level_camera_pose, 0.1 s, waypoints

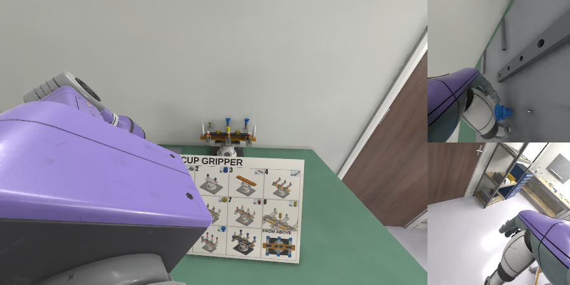R 461 42 -347, 0 100 0, 96 0 29, 96, tips 15 -12 123, 21 106 124, 4 106 125, -13 107 122. L -424 486 514, -52 81 -27, 49 3 -87, 26, tips 15 -18 124, 15 -75 125, 6 -43 74, -10 -40 66. Base. Head 63 32. Camera 517, 0 52 85, 100 0 0
R615510163500600500596500529096t500500500i500500500m500500500r500500500 L394622378448581473549503413026t500500500i500500500m500500500r500500500 B500500500 E500500

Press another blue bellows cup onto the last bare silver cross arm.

L394621378448581473549502413020t500496500i500505500 B501500500 E499500
